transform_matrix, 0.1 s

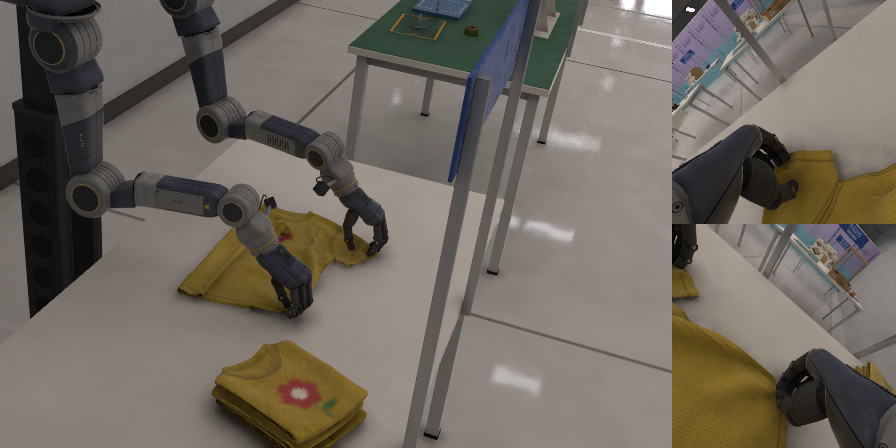R 546 -140 13, 1 0 -100, 99 10 1, 0, tips 16 44 120, 20 57 123, 4 58 123, -12 58 122, -27 60 109. L 589 141 16, 0 -1 -100, -99 -11 0, 28, tips 15 -25 124, 21 -68 125, 4 -68 125, -12 -66 121, -27 -68 109. Base. Camera 1102 -1484 1051, -29 82 -50, 91 39 11
right matrix: -0.101 0.995 0.008 0.546 0.995 0.101 0.000 -0.140 -0.001 0.008 -1.000 0.013; gripper: 0.000; thumb: 0.016 0.044 0.120; index: 0.020 0.057 0.123; middle: 0.004 0.058 0.123; ring: -0.012 0.058 0.122; little: -0.027 0.060 0.109
left matrix: 0.107 -0.994 0.002 0.589 -0.994 -0.107 -0.006 0.141 0.006 -0.001 -1.000 0.016; gripper: 0.028; thumb: 0.015 -0.025 0.124; index: 0.021 -0.068 0.125; middle: 0.004 -0.068 0.125; ring: -0.012 -0.066 0.121; little: -0.027 -0.068 0.109
base: 0.000 0.000 0.000

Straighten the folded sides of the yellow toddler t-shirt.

right matrix: -0.101 0.995 0.006 0.544 0.995 0.101 -0.002 -0.141 -0.002 0.006 -1.000 0.011; thumb: 0.018 0.056 0.114; index: 0.020 0.049 0.120; middle: 0.004 0.055 0.123
left matrix: 0.107 -0.994 -0.005 0.586 -0.994 -0.107 -0.005 0.141 0.004 0.006 -1.000 0.011; gripper: 0.000; thumb: 0.018 -0.053 0.114; index: 0.021 -0.054 0.121; middle: 0.004 -0.061 0.123; ring: -0.012 -0.065 0.121; little: -0.027 -0.067 0.109
